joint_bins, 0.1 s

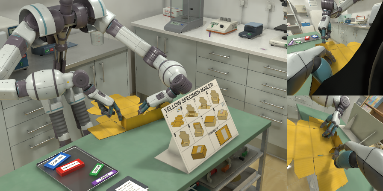R joints 56 60 -56 124 53 -63 23, 565 -185 942, -5 -4 -100, 81 58 -7, 0, tips 45 96 117, 40 136 150, 7 50 80. L joints 68 24 -54 69 100 -100 -56, 639 65 906, -47 6 -88, 24 97 -7, 82, tips 24 -8 154, 30 -110 155, 7 -110 154. Torso joints 529. Base. Camera 1962 -1328 1905, -63 65 -42, 72 69 -2

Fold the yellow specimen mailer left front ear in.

128 126 128 127 126 129 128 0 128 128 128 128 128 128 128 128 128 128 128 128 128 128 128 128 178 128 128 128 128 128 128 128 128 128 128 128 128 128
